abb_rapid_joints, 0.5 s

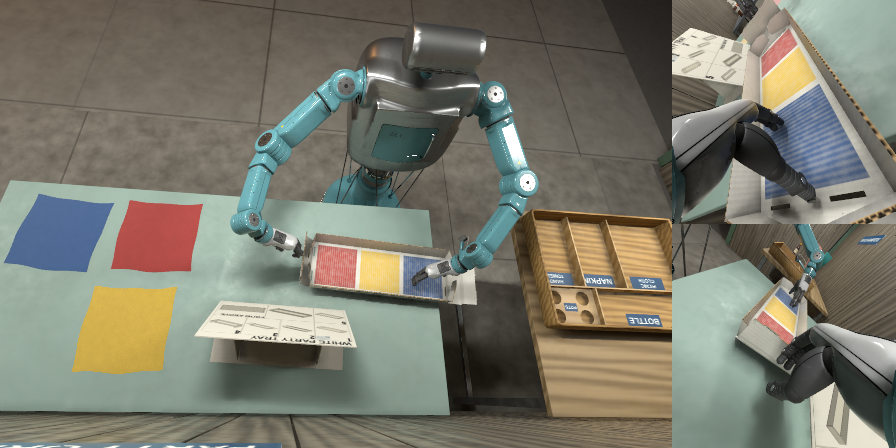R joints 51 48 -25 59 94 -90 -83, 514 -390 892, 3 10 -99, 21 97 10, 32, tips 15 24 124, 21 70 125, 4 71 125. L joints 73 29 -84 66 97 -49 -52, 567 126 819, 6 7 -100, -22 97 5, 96, tips 15 12 123, 21 -105 124, 4 -107 125. Torso joints 304. Base. Camera 960 -376 2076, -42 11 -90, 0 99 13
T_ROB_R: MoveAbsJ [50.7,47.9,-25.3,59.4,94.4,-90.3,-83.2], vmax, fine, tool0;
T_ROB_R: g_MoveTo 31.7;
T_ROB_R: Set_thumb [15.2,23.6,124.4];
T_ROB_R: Set_index [20.8,69.9,125.4];
T_ROB_R: Set_middle [4.2,70.6,125.4];
T_ROB_L: MoveAbsJ [73.4,29.0,-84.1,65.9,97.2,-49.5,-52.1], vmax, fine, tool0;
T_ROB_L: g_MoveTo 96.0;
T_ROB_L: Set_thumb [15.5,12.0,123.1];
T_ROB_L: Set_index [21.5,-105.3,124.1];
T_ROB_L: Set_middle [4.2,-106.6,124.7];
Set_torso [304.1];
Set_base [0.0,0.0,0.0];

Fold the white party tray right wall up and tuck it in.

T_ROB_R: MoveAbsJ [51.3,47.7,-27.4,61.6,95.3,-89.1,-81.0], vmax, fine, tool0;
T_ROB_R: g_MoveTo 32.1;
T_ROB_R: Set_thumb [15.5,22.9,124.8];
T_ROB_R: Set_index [20.8,70.2,125.5];
T_ROB_R: Set_middle [4.2,70.9,125.5];
T_ROB_L: MoveAbsJ [73.4,26.7,-85.8,62.6,96.0,-50.9,-51.6], vmax, fine, tool0;
T_ROB_L: Set_thumb [15.6,11.7,123.3];
T_ROB_L: Set_index [21.5,-105.4,124.1];
T_ROB_L: Set_middle [3.9,-104.2,126.6];
Set_torso [304.9];
Set_base [0.1,0.0,0.0];
